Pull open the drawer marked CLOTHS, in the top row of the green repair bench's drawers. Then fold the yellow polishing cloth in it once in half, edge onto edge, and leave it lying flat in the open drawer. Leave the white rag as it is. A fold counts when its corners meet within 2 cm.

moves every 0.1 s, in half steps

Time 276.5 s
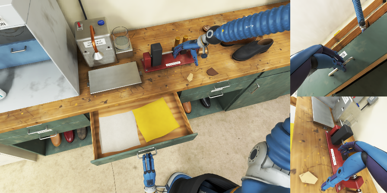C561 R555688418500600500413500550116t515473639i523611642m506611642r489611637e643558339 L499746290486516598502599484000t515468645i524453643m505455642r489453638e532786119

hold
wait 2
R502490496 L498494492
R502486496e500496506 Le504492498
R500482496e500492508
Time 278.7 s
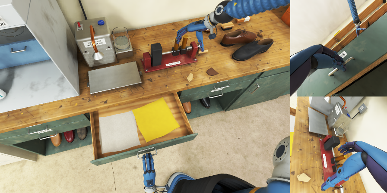C561 R555657418500600500413500550116t515473639i523611642m506611642r489611637e642528339 L499746290486516598502599484000t515468645i523453643m505455642r489453638e539757118

R500450496e498460504 Le508458504
R500450498e498460504 L498494494e508460504
R500452498e500462506 Le508460504
R500454496e500462508 Le506460506
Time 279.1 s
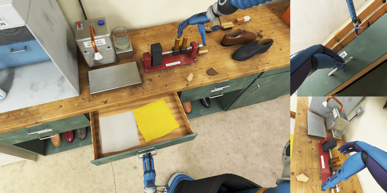C561 R555649418500600500413500550116t515473639i523611642m506611642r489611637e642519338 L499746290486516598502599484000t514468645i523453643m505455642r489453638e541748119

R502454496e500460508 Le506458506
R502454496e498460508 Le506458508
R500456496e498462508 Le506458508
R500458496e498464510 Le506460508
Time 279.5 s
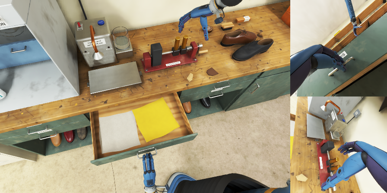C561 R555639418500600500413500550116t515473639i523611642m506611642r489611637e641510338 L499746290486516598502599484000t514468645i523453643m505455642r489453638e542740121

R500458498e500464510 Le504460508
R502462498e500466512 Le504460510
R502466496e500468514 L498492494m500503498e504462510
R500468496e500472512 Le504468508
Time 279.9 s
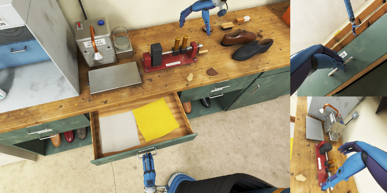C561 R555632418500600500413500550116t515473639i523611642m506611642r489611637e641501339 L499746290486516598502599484000t514468645i523453643m505455642r489453638e542731123

R500470496e500478508 Le502474508
R500474496e500484506 Le502480506
R502476496e502486506 Le502484504
R502478496e502490504
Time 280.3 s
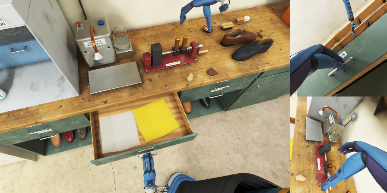C561 R555627418500600500413500550116t515473639i523611642m506611642r489611637e641496340 L499746290486516598502599484000t514468645i523453643m505455642r489453638e543727125

R502482496e502492504
R500486496e500496506
hold
hold
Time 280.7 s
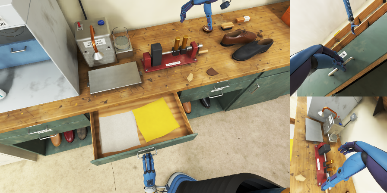C561 R555625418500600500413500550116t515473639i523611642m506611642r489611637e641495340 L499746290486516598502599484000t514468645i523453643m505455642r489453638e543725126

R502494496
hold
hold
Li494522488m500502499r501511493
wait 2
